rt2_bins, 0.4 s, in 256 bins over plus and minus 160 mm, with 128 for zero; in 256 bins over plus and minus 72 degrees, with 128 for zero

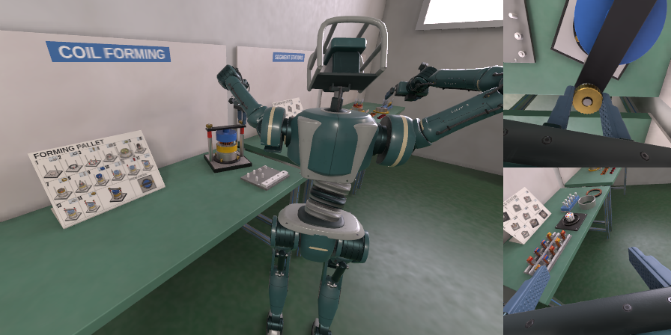R 403 -321 444, 89 0 -47, 1 -100 0, 110. L 493 459 247, 0 -2 -100, 64 76 -1, 35. Base. Camera -817 103 599, 88 20 -43, 23 -97 2

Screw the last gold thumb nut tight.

0 128 128 128 128 128 128 0 128 128 128 129 127 46 205 128 128 128
